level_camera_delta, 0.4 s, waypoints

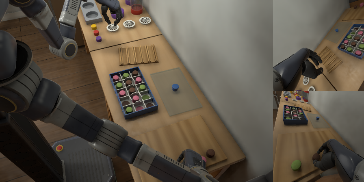R 152 812 289, -30 95 13, 38 0 92, 13, tips 15 28 124, 15 67 125, 6 43 73, -10 40 65, -21 39 58. L -114 640 907, 0 100 0, -100 0 5, 13, tips 15 -33 124, 24 -61 126, 6 -61 126, -10 -40 66, -22 -39 59. Base. Camera 852, 0 79 61, 100 0 0

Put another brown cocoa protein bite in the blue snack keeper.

R500465500499500499497t500503499i500499500m500500498r500500499l500500499 L500500501501501500501t500500500i500501500m500501499r500500500l500500500 B500500500
